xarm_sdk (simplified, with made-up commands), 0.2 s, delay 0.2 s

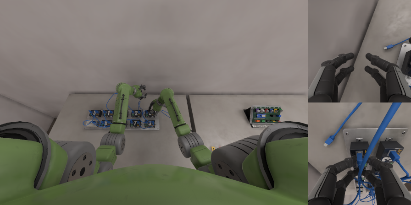R 450 21 76, -4 41 -91, -100 -2 3, 6, tips 19 -11 145, 18 11 146, -18 5 147, -18 -4 147. L 593 88 135, 47 -39 -79, -88 -32 -36, 27, tips 19 22 146, 18 -21 147, -18 -21 146, -18 21 147. Base. Head 0 60. Camera 98 0 838, 49 0 -87, 0 -100 0
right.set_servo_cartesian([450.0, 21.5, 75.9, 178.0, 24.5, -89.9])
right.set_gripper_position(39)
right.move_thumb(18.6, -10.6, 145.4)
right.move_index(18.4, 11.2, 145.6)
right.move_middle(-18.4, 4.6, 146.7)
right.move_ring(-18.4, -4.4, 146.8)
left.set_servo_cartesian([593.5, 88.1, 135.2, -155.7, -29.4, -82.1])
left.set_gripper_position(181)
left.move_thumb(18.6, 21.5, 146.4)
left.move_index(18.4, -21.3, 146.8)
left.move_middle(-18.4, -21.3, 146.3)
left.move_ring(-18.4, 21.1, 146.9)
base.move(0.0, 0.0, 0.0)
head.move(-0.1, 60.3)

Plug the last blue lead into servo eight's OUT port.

right.set_servo_cartesian([448.5, 22.2, 60.4, 177.8, 24.4, -90.0])
right.set_gripper_position(0)
right.move_thumb(18.6, 18.8, 127.1)
right.move_index(18.4, -29.9, 116.2)
right.move_middle(-18.4, -37.3, 112.9)
right.move_ring(-18.4, 37.4, 112.1)
left.set_servo_cartesian([594.2, 88.2, 134.8, -155.7, -29.4, -82.1])
left.set_gripper_position(183)
left.move_thumb(18.6, 21.0, 146.4)
left.move_index(18.4, -21.6, 146.9)
left.move_middle(-18.4, -20.8, 146.5)
left.move_ring(-18.4, 21.2, 146.9)
base.move(0.1, -0.1, 0.0)
head.move(-0.2, 60.3)
